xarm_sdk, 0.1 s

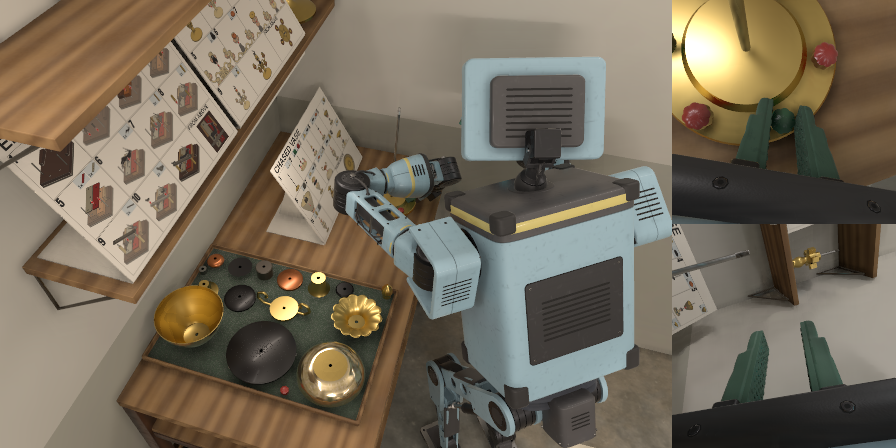R 476 -34 341, 62 70 34, -23 -25 94, 29. L 523 81 28, 48 23 -85, 44 -90 0, 20. Base. Camera -591 700 1274, 64 -21 -74, -32 -95 -1
right.set_servo_cartesian([476.4, -34.1, 341.1, 70.1, 0.0, 138.4])
right.set_gripper_position(222)
left.set_servo_cartesian([522.8, 81.2, 27.7, 179.9, -32.0, 26.3])
left.set_gripper_position(155)
base.move(0.0, 0.0, 0.0)

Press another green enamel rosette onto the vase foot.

right.set_servo_cartesian([476.6, -34.2, 341.0, 70.1, 0.0, 138.4])
left.set_servo_cartesian([522.8, 81.2, 23.7, 179.9, -32.0, 26.3])
left.set_gripper_position(0)
